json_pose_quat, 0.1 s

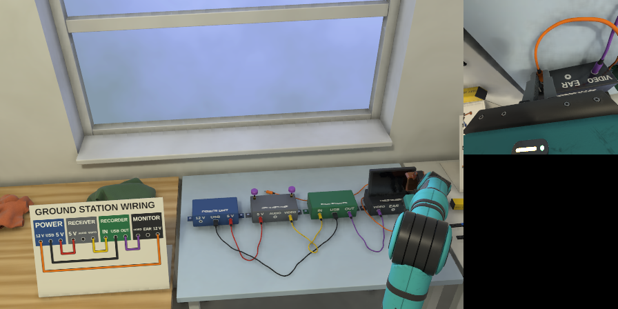R 830 11 39, 38 20 -90, -47 88 0, 11. Camera -576 39 1253, 72 36 -59, 42 -91 -3
{"arm": {"position": [0.830, 0.011, 0.039], "rotation": [0.217, -0.236, 0.946, 0.053], "gripper": 0.011}}

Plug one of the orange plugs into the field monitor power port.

{"arm": {"position": [0.835, 0.013, 0.039], "gripper": 0.000}}
